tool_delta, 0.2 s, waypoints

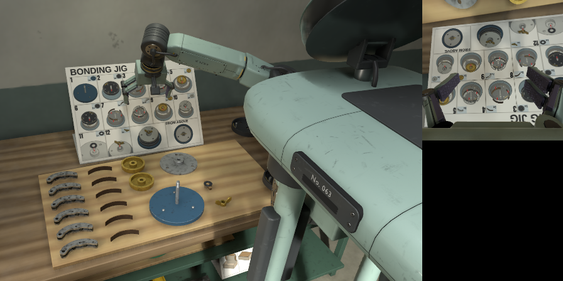R -159 530 1103, -16 88 45, -95 -1 -32, 120. Base. Camera 726, 4 52 85, 100 -8 0

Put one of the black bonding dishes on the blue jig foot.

R538494489505511512500 B500500500
